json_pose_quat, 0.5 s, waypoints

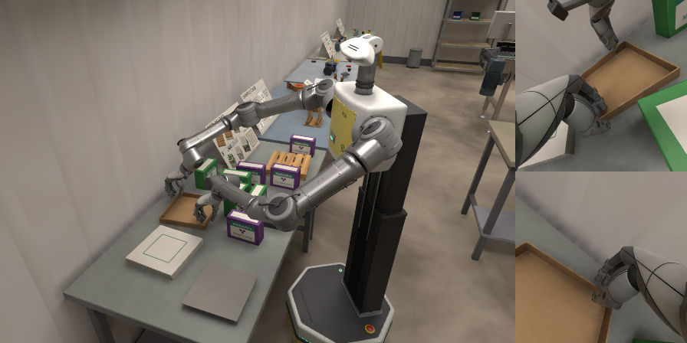R 805 -262 42, 0 0 -100, 91 -41 0, 21, tips 15 32 134, 25 69 136, 6 70 135, -11 70 131. L 661 -63 42, 0 0 -100, -92 40 0, 22, tips 15 -32 135, 25 -69 136, 7 -70 135, -11 -70 131. Base. Camera 647 1141 986, -14 -85 -51, -99 17 0
{"right": {"position": [0.805, -0.262, 0.042], "rotation": [0.001, -0.838, -0.545, 0.000], "gripper": 0.021, "thumb": [0.015, 0.032, 0.134], "index": [0.025, 0.069, 0.136], "middle": [0.006, 0.070, 0.135], "ring": [-0.011, 0.070, 0.131]}, "left": {"position": [0.661, -0.063, 0.042], "rotation": [0.001, -0.546, 0.838, 0.001], "gripper": 0.022, "thumb": [0.015, -0.032, 0.135], "index": [0.025, -0.069, 0.136], "middle": [0.007, -0.070, 0.135], "ring": [-0.011, -0.070, 0.131]}, "base": [0.000, 0.000, 0.000]}

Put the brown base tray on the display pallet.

{"right": {"position": [0.805, -0.263, 0.024], "rotation": [0.000, -0.839, -0.545, -0.001], "thumb": [0.016, 0.032, 0.134], "index": [0.025, 0.070, 0.135]}, "left": {"position": [0.662, -0.063, 0.024], "rotation": [0.001, -0.546, 0.838, 0.000], "thumb": [0.015, -0.031, 0.135], "index": [0.025, -0.069, 0.135], "middle": [0.006, -0.070, 0.135]}}
